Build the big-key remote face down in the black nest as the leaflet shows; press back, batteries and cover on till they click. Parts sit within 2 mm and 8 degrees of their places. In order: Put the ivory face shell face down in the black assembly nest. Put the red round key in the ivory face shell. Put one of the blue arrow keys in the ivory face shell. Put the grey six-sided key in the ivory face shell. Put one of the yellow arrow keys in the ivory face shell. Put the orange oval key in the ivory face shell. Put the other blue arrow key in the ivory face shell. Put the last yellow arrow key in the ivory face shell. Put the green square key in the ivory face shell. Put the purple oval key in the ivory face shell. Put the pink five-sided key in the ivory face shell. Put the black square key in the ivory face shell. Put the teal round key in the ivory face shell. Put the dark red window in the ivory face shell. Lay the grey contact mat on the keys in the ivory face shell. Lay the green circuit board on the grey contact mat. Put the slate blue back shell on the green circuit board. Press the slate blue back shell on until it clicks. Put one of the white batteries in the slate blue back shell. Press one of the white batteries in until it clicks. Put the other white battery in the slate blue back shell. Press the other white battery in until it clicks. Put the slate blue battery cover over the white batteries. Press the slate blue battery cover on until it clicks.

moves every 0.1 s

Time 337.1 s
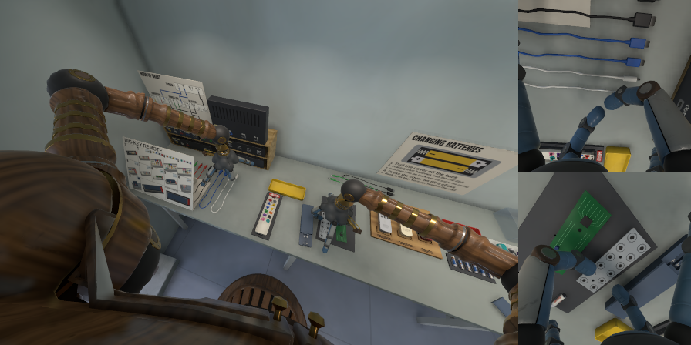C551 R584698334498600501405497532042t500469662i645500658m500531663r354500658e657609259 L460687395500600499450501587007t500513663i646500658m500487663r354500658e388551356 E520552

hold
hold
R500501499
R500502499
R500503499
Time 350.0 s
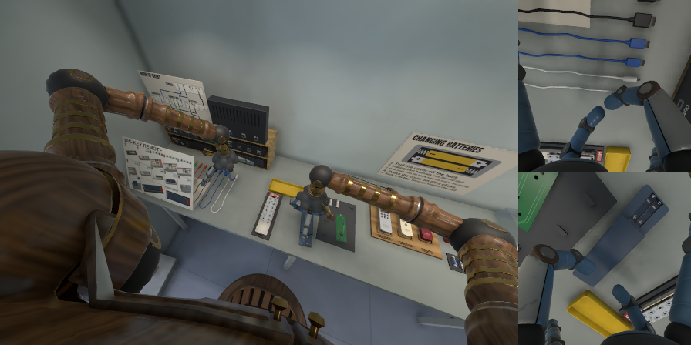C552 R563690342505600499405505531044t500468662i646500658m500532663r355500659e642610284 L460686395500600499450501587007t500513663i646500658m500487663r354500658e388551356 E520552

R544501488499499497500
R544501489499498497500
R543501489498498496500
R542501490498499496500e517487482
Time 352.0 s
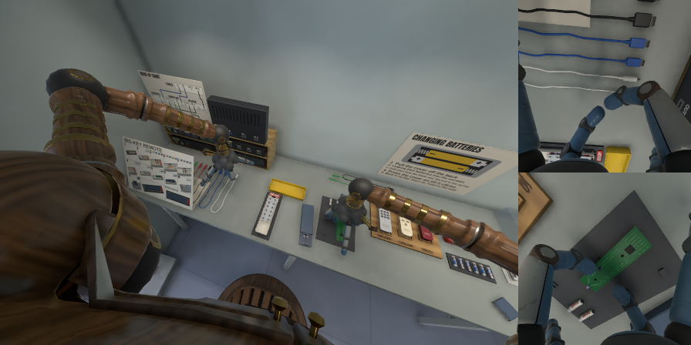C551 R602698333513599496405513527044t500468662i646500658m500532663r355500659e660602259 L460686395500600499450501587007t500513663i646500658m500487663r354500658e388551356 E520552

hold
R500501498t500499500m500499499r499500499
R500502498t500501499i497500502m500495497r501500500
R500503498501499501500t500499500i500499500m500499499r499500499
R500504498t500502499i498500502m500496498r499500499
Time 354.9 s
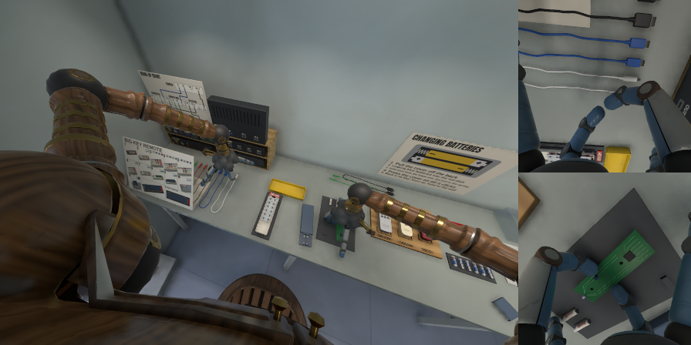C551 R602704331511599497404511527037t500472663i646500658m499529663r359500662e660605257 L460686395500600499450501587007t500513663i646500658m500487663r354500658e388551356 E520552

Ri494500505r499500499
R501502498i493500506r500500499
Ri493500505r500500499
hold
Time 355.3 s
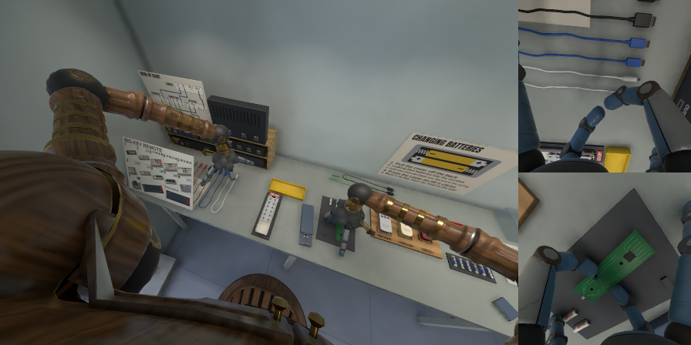C551 R602704331511599497404511527037t500471663i637500665m499529662r364500666e659605257 L460686395500600499450501587007t500513663i646500658m500487663r354500658e388551356 E520552

Ri496500503r497500498
hold
hold
R501501498
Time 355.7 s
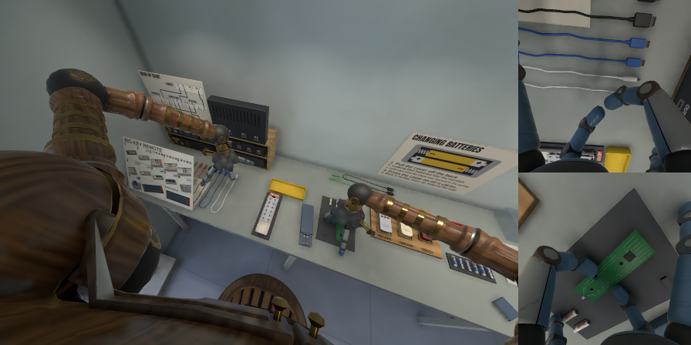C551 R602704331511599497404511527037t500471663i635500666m499529662r362500665e660605257 L460686395500600499450501587007t500513663i646500658m500487663r354500658e388551356 E520552

R501499498
R501497498500500499500
R501494499
R500492499500500500500
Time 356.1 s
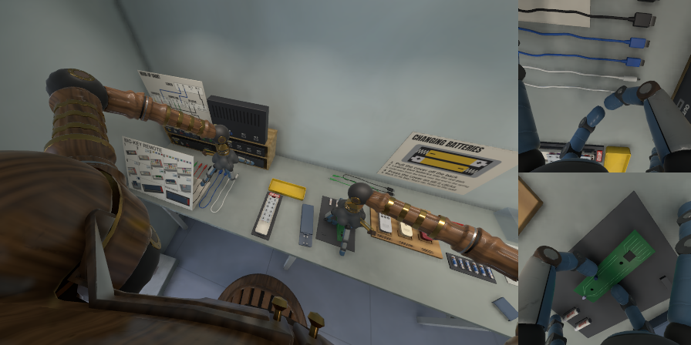C551 R602702331512599497404512527037t500472662i635500666m499529662r362500664e660604257 L460686395500600499450501587007t500513663i646500658m500487663r354500658e388551356 E520552

R500490499501500501500
R500490499501501502500
R501491499501501503500
R501491499501501504500
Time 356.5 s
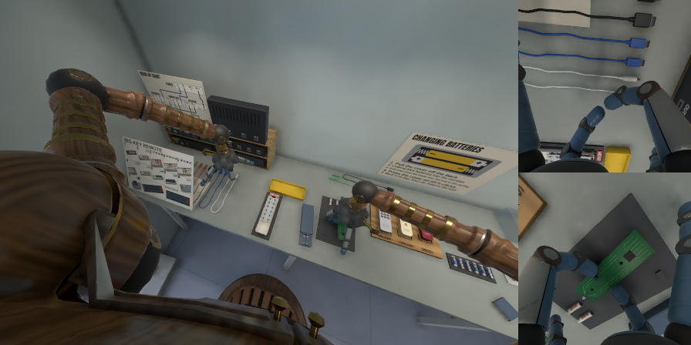C551 R602698331508600498404508528037t500472662i635500666m499529662r362500664e661603255 L460686395500600499450501587007t500513663i646500658m500487663r354500658e388551356 E520552

R501490499501501504500
R500491498501501503500
R500492499501500503500
R500495499
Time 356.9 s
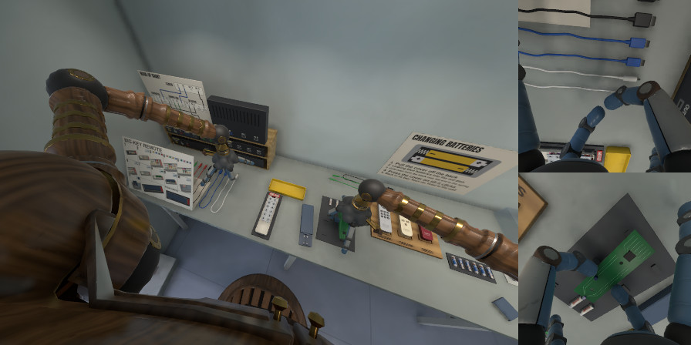C551 R602695331503600499404503529037t500472662i635500666m499529662r362500664e663602251 L460686395500600499450501587007t500513663i646500658m500487663r354500658e388551356 E520552

hold
hold
R493499501e498499509
R484497503e495500515
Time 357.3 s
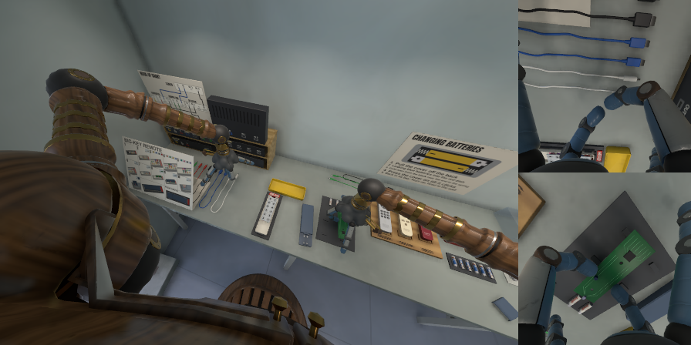C551 R600694331503600499404503529037t500472662i635500666m499529662r362500664e662602252 L460686395500600499450501587007t500513663i646500658m500487663r354500658e388551356 E520552

R476496505
R470496507
R465496508
R463496509
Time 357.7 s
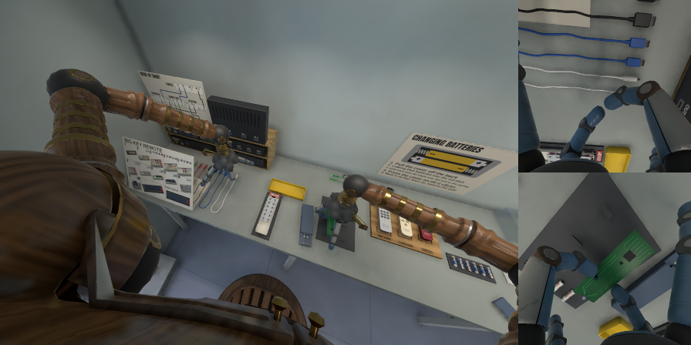C551 R587693335503600499404503529037t500472662i635500666m499529662r362500664e658605261 L460686395500600499450501587007t500513663i646500658m500487663r354500658e388551356 E520552

R462498508501501500500
R462499508501502501500
R462499508500502501500e479509529
R461500508500502501500e478508530
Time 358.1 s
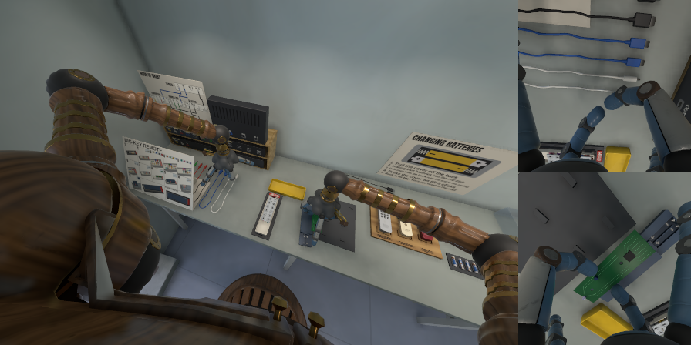C551 R570693339503600499405503532037t500472662i635500666m499529662r362500664e650609273 L460686395500600499450501587007t500513663i646500658m500487663r354500658e388551356 E520552

R460501508e476510528
R461500508501501501500e475510525
R462500507501502501500e475509524
R462500507501502501500e474509524
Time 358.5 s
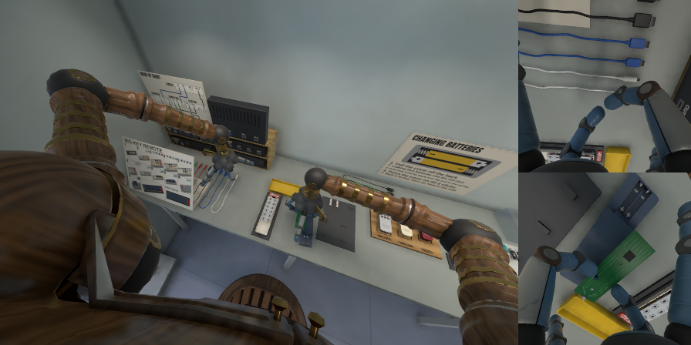C552 R552693343502600499406502534037t500472662i635500666m499529662r362500664e639613285 L460686395500600499450501587007t500513663i646500658m500487663r354500658e388551356 E520552

R462500507501502501500e473508524
R462500508
R463500509500502502500
R464500509
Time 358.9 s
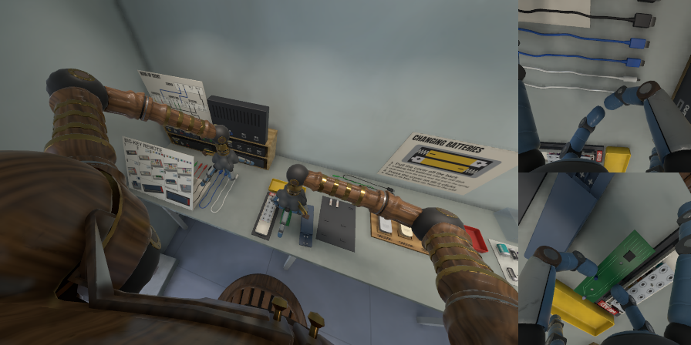C552 R536693347500600499407501537037t500472662i635500666m499529662r362500664e627616295 L460686395500600499450501587007t500513663i646500658m500487663r354500658e388551356 E520552

R464499509501502501500
R465500509
R470503509501501501500e474501517
R475505508
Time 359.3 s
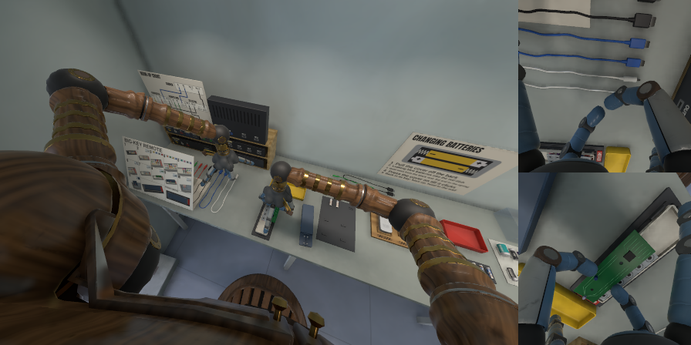C552 R521695351500600499408500539037t500472662i635500666m499529662r362500664e615618303 L460686395500600499450501587007t500513663i646500658m500487663r354500658e389551356 E520552

R481506506
R487506504
R494503502
hold
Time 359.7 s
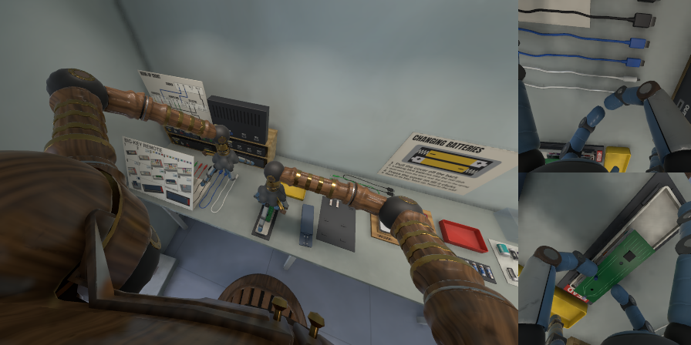C552 R516697353500600500408500539037t500472662i635500666m499529662r362500664e609619306 L460686395500600499450501587007t500513663i646500658m500487663r354500658e389551356 E520552

hold
hold
hold
R500500499
R501501499501500501500
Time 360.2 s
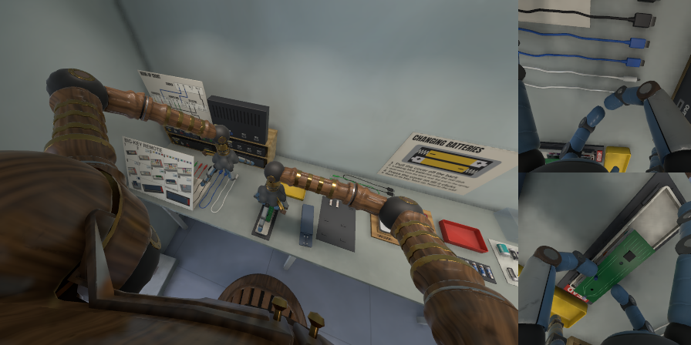C552 R516697354499600500408500539037t500472662i635500666m499529662r362500664e609619306 L460686395500600499450501587007t500513663i646500658m500487663r354500658e389551356 E520552

R501501499
R501501498
R500502498
R500502499
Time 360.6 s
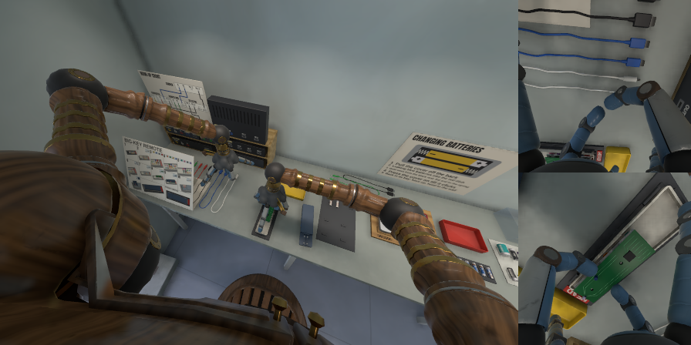C552 R516698353499600501408498539037t500472662i635500666m499529662r362500664e609620305 L460686395500600499450501587007t500513663i646500658m500487663r354500658e389551356 E520552

R501501499
R501501499
R501501499
R501501499
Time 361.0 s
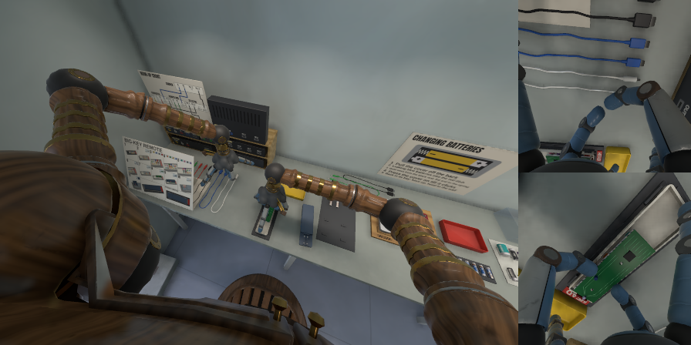C552 R516699354499600501408498539037t500472662i635500666m499529662r362500664e609620305 L460686395500600499450501587007t500513663i646500658m500487663r354500658e389551356 E520552

hold
R500500498
hold
hold
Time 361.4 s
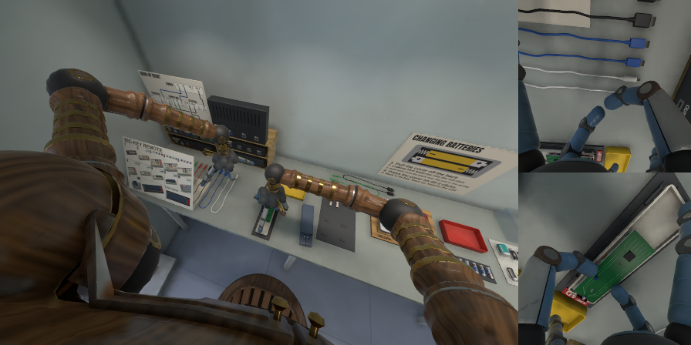C552 R516699353499600501408499539037t500472662i635500666m499529662r362500664e609620304 L460686395500600499450501587007t500513663i646500658m500487663r354500658e389551356 E520552

R501500499
hold
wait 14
Rm499499499r499500500
Rt500500499m500499500
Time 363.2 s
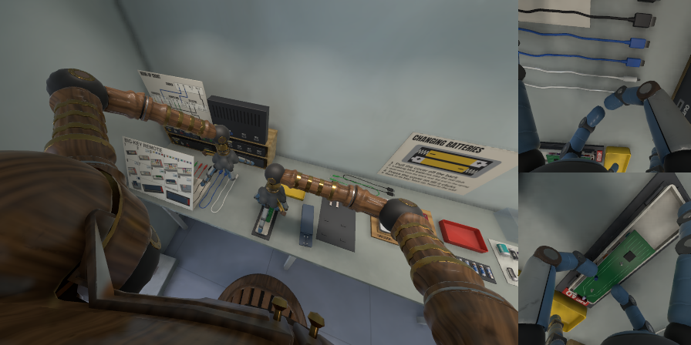C552 R516699353499600501408499539037t500472662i635500666m499529662r362500664e609620304 L460686395500600499450501587007t500513663i646500658m500487663r354500658e389551356 E520552

Rt500499500m500501500
Rt500498500m500502500
Rr501500501
Rt500498500
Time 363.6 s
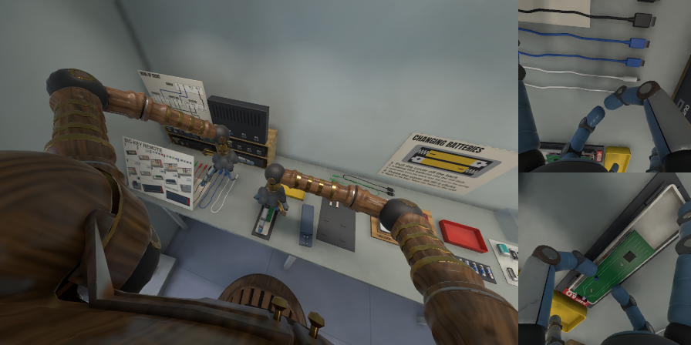C552 R516699353499600501408499539040t500471662i635500666m499530662r361500664e609620304 L460686395500600499450501587007t500513663i646500658m500487663r354500658e389551356 E520552

R500499499t500497500m500502500
Ri503500498r498500499
R500498499t500498501i507500495r495500496
R501497499i508500494m501501500r494500495
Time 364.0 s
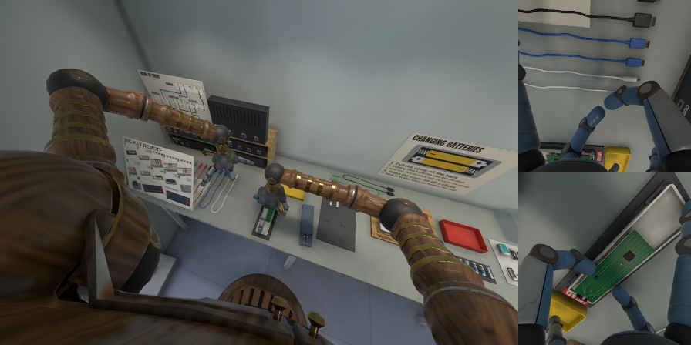C552 R516699354499600501408499539045t500468662i640500663m499532662r360500663e609620304 L460686395500600499450501587007t500513663i646500658m500487663r354500658e389551356 E520552

R501494499i507500494r495500495
R500491499r496500496
R500488499i503500497r497500497
R500486499i504500496r497500497
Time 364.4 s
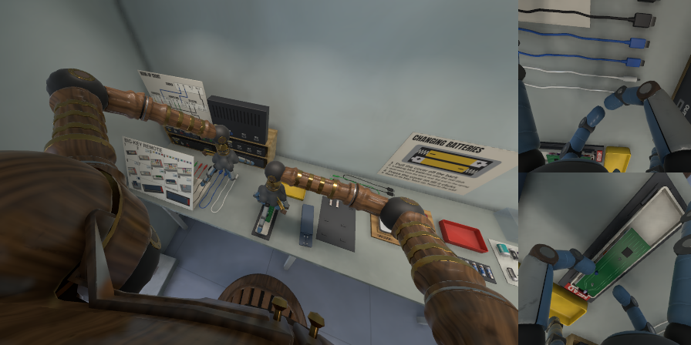C552 R516695354499600501408498539045t500467663i643500661m500533662r359500662e610619305 L460686395500600499450501587007t500513663i646500658m500487663r354500658e389551356 E520552

R501488499r497500497
R501494499r497500497
Ri505500496r497500497
R500499499i503500497r494500494
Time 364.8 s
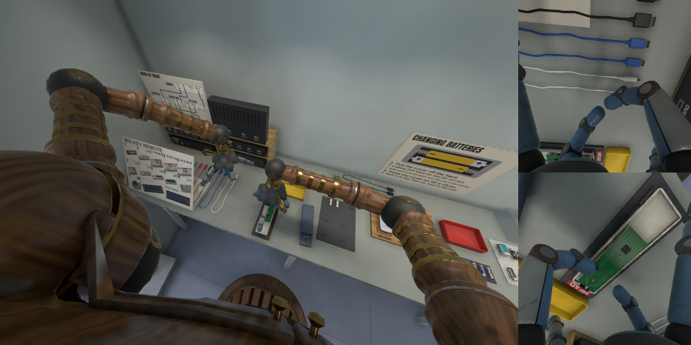C552 R516693354499600501408498539045t500467663i645500659m500533662r361500664e610618305 L460686395500600499450501587007t500513663i646500658m500487663r354500658e389551356 E520552

Ri503500497
Rt500497503m500503503
Rt500481513m500519513
Rt500453519m500547519
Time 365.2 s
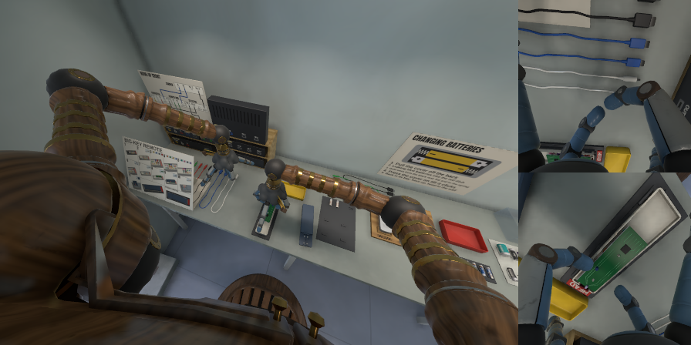C552 R516693354499600501408499539066t500457671i646500657m500542671r360500663e610618306 L460686395500600499450501587007t500513663i646500658m500487663r354500658e389551356 E520552

Rt500435513m500564514
Rt500445503m500558504
Rt500466497m500537497
hold
